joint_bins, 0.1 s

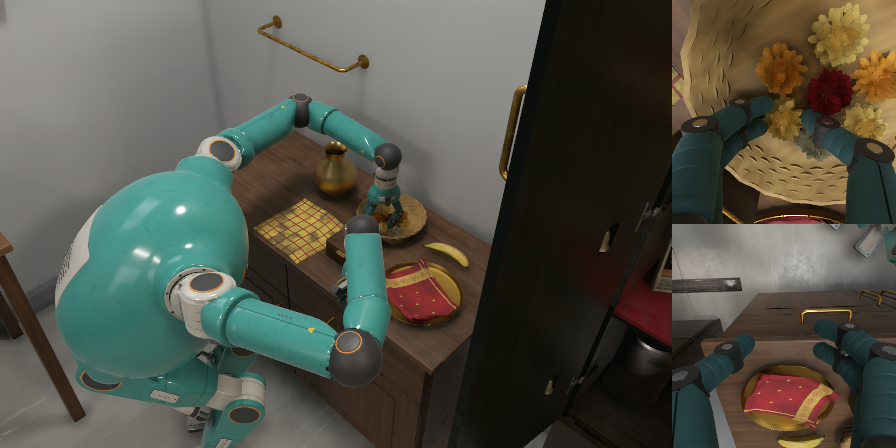R joints 127 73 -73 128 103 -90 -45, 423 -139 137, 0 0 -100, -63 78 0, 52, tips 0 -35 145, 12 34 146, -12 34 147. L joints 102 76 -66 101 -91 86 54, 546 260 23, -3 0 -100, 100 7 -3, 25, tips 0 23 146, 12 -17 147, -12 -22 146. Torso joints 220. Base. Camera 270 -1040 1213, 8 74 -67, 99 -12 -1

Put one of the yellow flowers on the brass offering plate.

128 128 128 128 128 128 128 105 128 128 128 128 128 128 128 128 128 128 128 128 128 128 128 128 20 128 128 128 128 128 128 128 129 128 128 128 128 128
